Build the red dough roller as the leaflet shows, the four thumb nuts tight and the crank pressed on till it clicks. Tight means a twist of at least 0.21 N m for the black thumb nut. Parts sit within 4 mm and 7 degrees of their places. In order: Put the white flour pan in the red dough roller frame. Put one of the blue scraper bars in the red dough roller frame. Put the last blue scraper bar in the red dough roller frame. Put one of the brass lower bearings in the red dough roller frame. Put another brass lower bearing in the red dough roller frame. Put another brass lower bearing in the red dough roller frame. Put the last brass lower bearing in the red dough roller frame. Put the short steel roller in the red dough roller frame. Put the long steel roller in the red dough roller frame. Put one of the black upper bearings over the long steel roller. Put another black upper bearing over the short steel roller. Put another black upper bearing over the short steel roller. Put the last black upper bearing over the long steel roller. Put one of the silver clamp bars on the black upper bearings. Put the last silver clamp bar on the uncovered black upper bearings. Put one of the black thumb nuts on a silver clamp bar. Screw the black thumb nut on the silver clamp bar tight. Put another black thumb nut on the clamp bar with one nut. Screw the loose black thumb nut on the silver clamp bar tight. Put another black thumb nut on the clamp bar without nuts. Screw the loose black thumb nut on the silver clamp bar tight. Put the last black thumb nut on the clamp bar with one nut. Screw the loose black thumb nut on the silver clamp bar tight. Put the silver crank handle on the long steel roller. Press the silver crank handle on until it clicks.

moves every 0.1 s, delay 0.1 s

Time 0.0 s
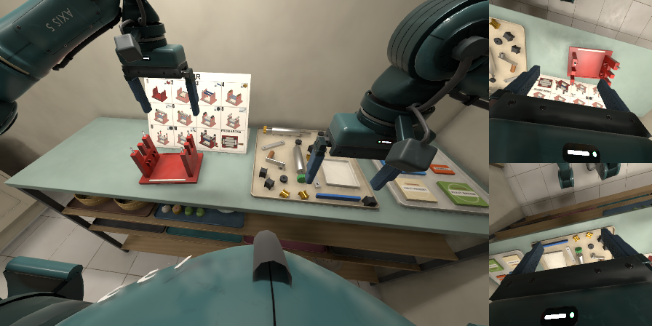C546 R545562297499600499401499511111e616528277 L456550339500600499401500511110e399526302 E507546

hold
B501501504
B504505515
B507509529
B511514542
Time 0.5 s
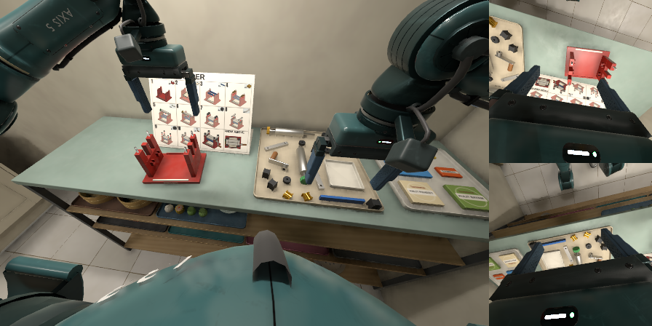C546 R544562297499600499401499511111e616528276 L456549339499600499401500511110e400526303 E507546

B513517554
B515520563
B517522569
B517523571
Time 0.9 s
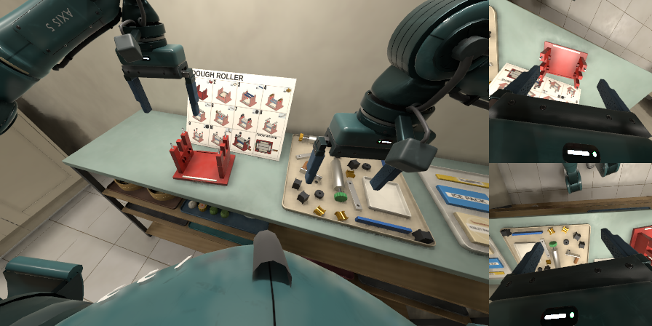C546 R544562297499600499401499511111e618528273 L456550339500600499401500511110e403526304 E507546

B517523571
B516523568
B515520562
B513517553
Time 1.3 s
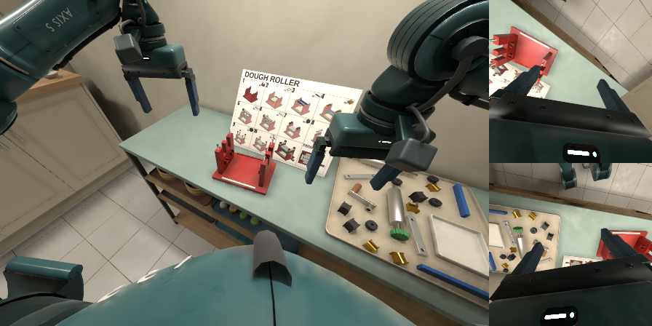C546 R545562297499600499401499511111e618528273 L456550338500600499401500511110e403526303 E507546

B510513542
B507509529
B504504515
hold
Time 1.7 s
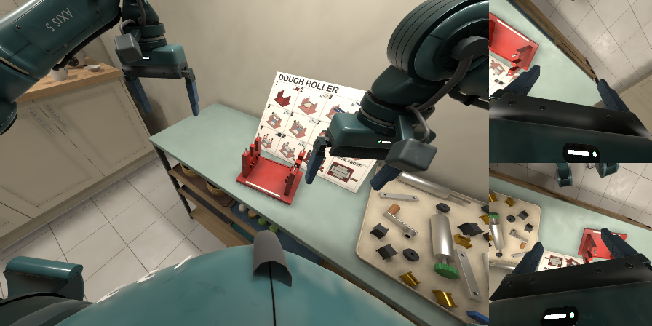C546 R545562297499600499401499511111e616528277 L456550338500600499401500511110e400526302 E507546

hold
hold
hold
hold
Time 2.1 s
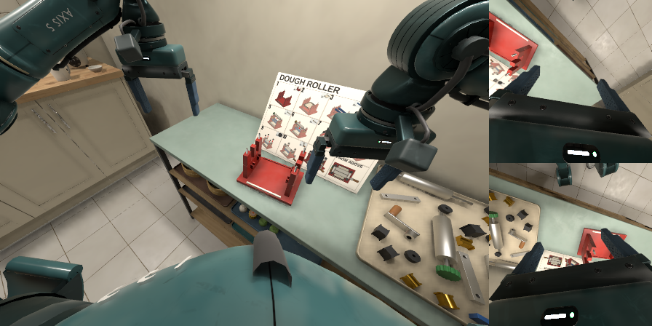C546 R545562297499600499401499511111e616528277 L456550338500600499401500511110e399526302 E507546

hold
hold
E490499
E465498
E431496
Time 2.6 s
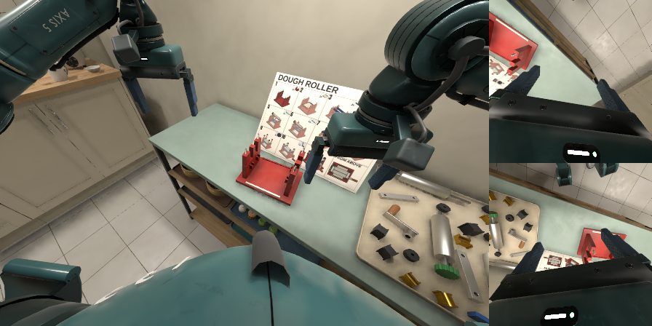C546 R543562298499600499400499509111e615528280 L454550337500600499400500509110e398526300 E505545

E402494
E388493
E393494
E416495
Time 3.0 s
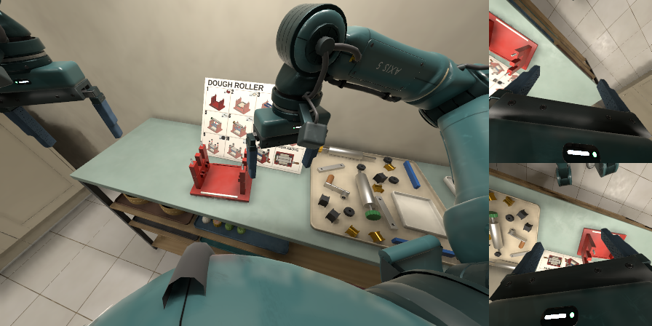C545 R512563309500600499405499469111e585528320 L414550310500600499405500469110e378527253 E482544

hold
hold
hold
hold
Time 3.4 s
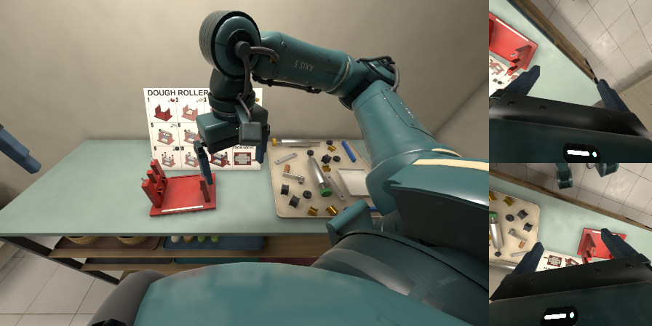C544 R493563309500600499414499448111e562529337 L398551288500600499414500449110e375527225 E469543

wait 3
R500499500 L500499500
R500494500e500494500 L500494500e500494500
R500487500e500487500 L500487500e500487500
R500480500e500481500 L500480500e500481500
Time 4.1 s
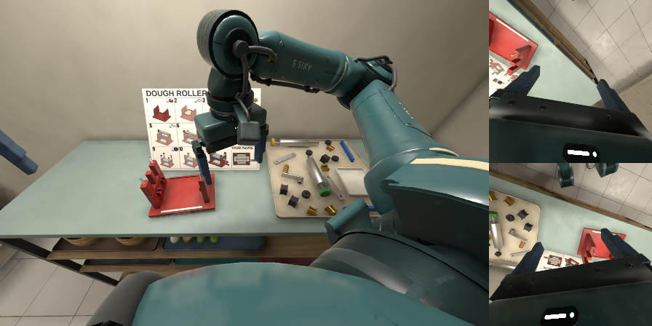C544 R493563309500600499415499448111e561528337 L398550288500600499414500448110e375527225 E469543

R500475500e499477500 L500475500e501477501
R500475500e499477500 L500475500e501477501
R500479500e500480500 L500479500e500480500
R500481500e500481500 L500481500e500481500
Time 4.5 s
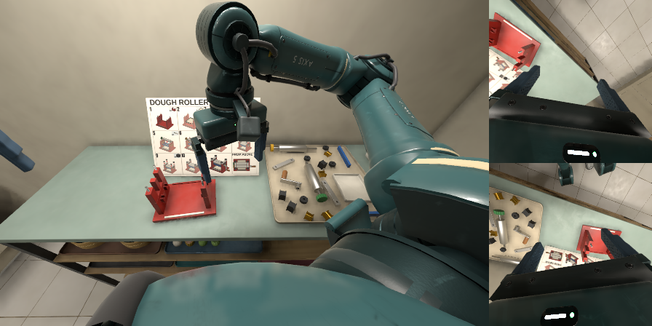C544 R493561309500600499415499448111e561528337 L398549288500600499414500448110e375526225 E469543

R500481500e500481500 L500481500e500481500
R500482500e500481500 L500482500e500481500
R500481500e500481500 L500482500e500481500
R500484500e500483500 L500485500e499483499
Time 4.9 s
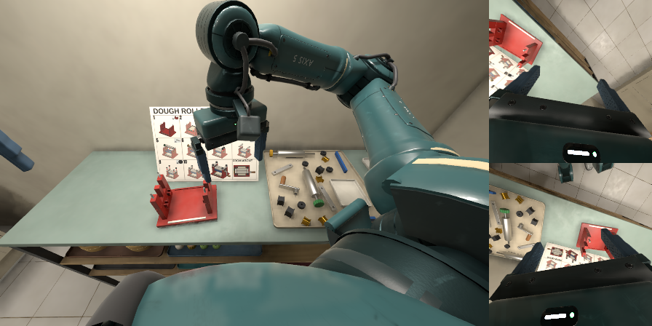C544 R493561310500600499415499448111e561528337 L398549288500600499414500448110e375526225 E469543

R500491500e501487500 L500491500e499488498
hold
hold
hold
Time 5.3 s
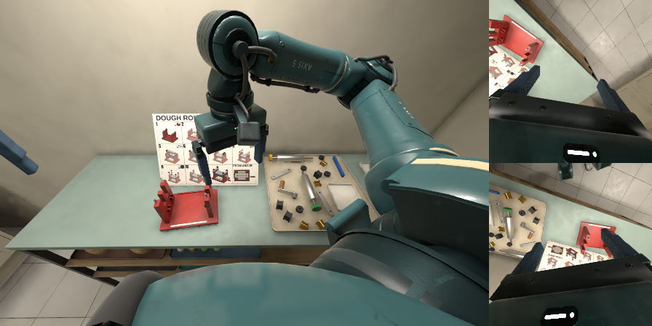C544 R493563309500600499415499448111e561528337 L398551288500600499414500448110e375527225 E469543

hold
R501498501500501500500 L500500498
R508493506500505500500e513490496 L496505489500497500500e496497484
R517488513500511500460e526487492 L492511477500494500500e493493468
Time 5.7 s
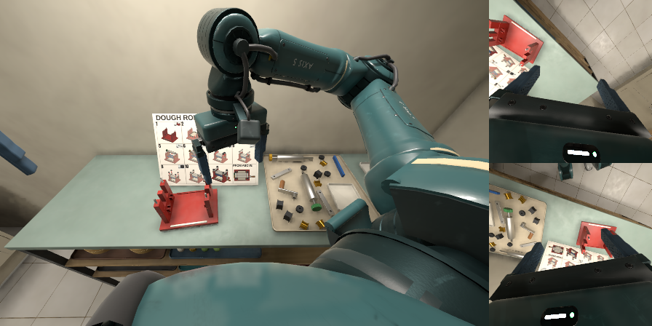C544 R494562310500600499414499449111e562528337 L398551287500600499415500448110e375527224 E469543

R532494522500521500460e542498487 L488517463500491500500e492499454
R545505530500529500460e555511481 L486522454500489500500e493509447
R551514531500532500460e559517474 L485524451500489500500
R553520528500532500460e557519468 L485524450500488500500
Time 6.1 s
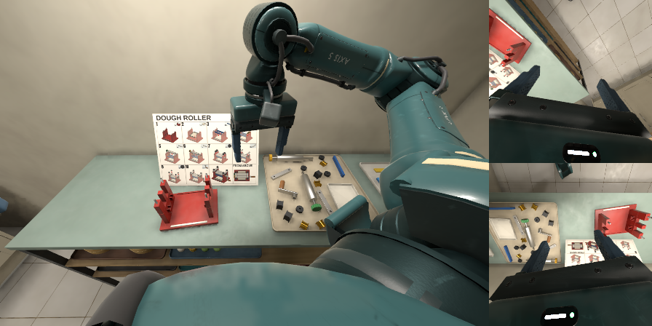C544 R509562321499600499402499482082e579528331 L392559270500600500423500436110e372528206 E469543

R555526520500532499460e556518461 L483525449500487500500
R555531512500532499460 L482525449499488500500
R553534507501531499460 L484525449499488499500
R551536504501530499464 L486525450500488500500
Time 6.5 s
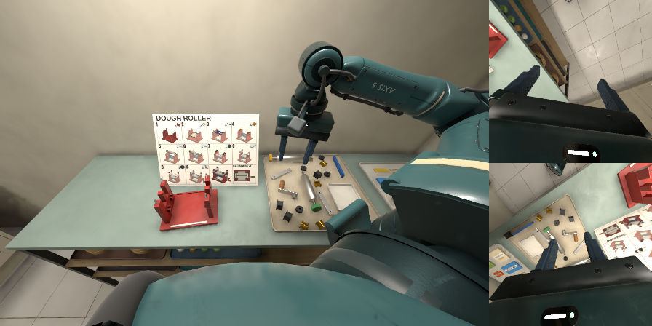C544 R534575330499600499405499530046e604536314 L385571248500600500436500423110e374535180 E469543

R551536502500529500500 L487523454500489500500
R552536501500529500500 L488520460499490500500
R551536501500529500500e521502448 L491514471499493500500
R550537502500529499500e515501454 L494509482499496500500
